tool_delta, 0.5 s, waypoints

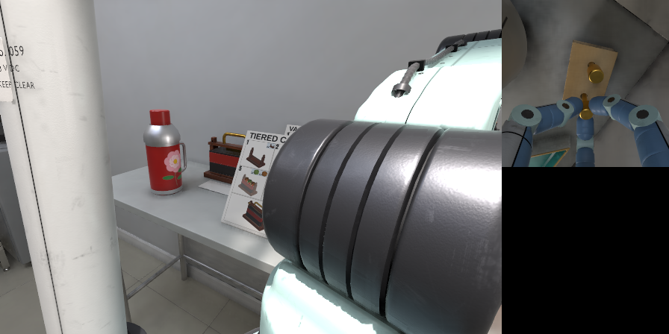R 594 328 621, 2 100 7, 50 -7 86, 9, tips 0 -12 146, 11 7 146, -11 6 146. Base. Camera 1238, 1 32 95, 100 -3 0

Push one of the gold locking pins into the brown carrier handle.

R507515312500500500491t500507497i490495495m510495495 B500500500
